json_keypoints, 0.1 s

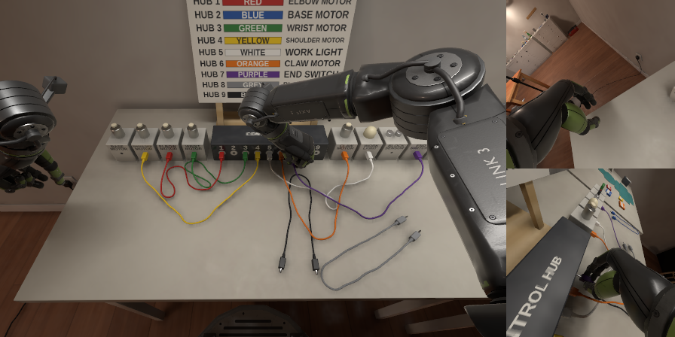R 518 -112 44, 5 0 -100, -8 -100 0, 6, tips 14 37 124, 23 58 125, 4 57 125, -10 43 56, -22 42 51. L 384 428 144, 3 -1 -100, -1 -100 1, 23, tips 15 -28 124, 23 -65 125, 6 -66 125, -10 -40 66, -22 -40 59. Base. Head 0 52. Camera 98 2 550, 62 0 -79, 0 -100 0
{"right": {"points": [513.0, -111.8, 164.2, 519.4, -99.3, 44.3, 517.5, -124.9, 44.3], "thumb": [14.4, 36.8, 123.7], "index": [22.7, 58.2, 125.3], "middle": [4.4, 56.7, 124.6], "ring": [-10.4, 43.3, 55.7], "little": [-22.1, 42.2, 51.0]}, "left": {"points": [380.5, 428.5, 264.1, 383.9, 406.3, 144.2, 384.4, 449.1, 144.0], "thumb": [15.3, -27.6, 124.3], "index": [23.5, -65.5, 125.3], "middle": [6.3, -65.5, 125.2], "ring": [-9.8, -40.0, 66.3], "little": [-21.7, -39.6, 59.0]}, "base": [0.0, 0.0, 0.000], "head": [0.000, 0.906]}

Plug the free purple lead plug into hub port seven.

{"right": {"points": [517.7, -112.0, 164.1, 524.1, -102.2, 44.2, 522.6, -122.2, 44.2], "thumb": [18.1, 62.8, 112.4], "index": [20.8, 44.1, 119.6], "middle": [5.4, 44.9, 118.6], "ring": [-10.6, 42.8, 55.9], "little": [-21.6, 41.8, 51.0]}, "left": {"points": [380.5, 428.2, 264.1, 383.9, 406.3, 144.2, 384.3, 448.9, 144.0], "thumb": [15.7, -27.0, 124.5], "index": [23.5, -65.8, 125.2], "middle": [6.3, -65.4, 125.2], "little": [-21.4, -39.7, 58.6]}, "base": [0.1, 0.0, 0.000]}
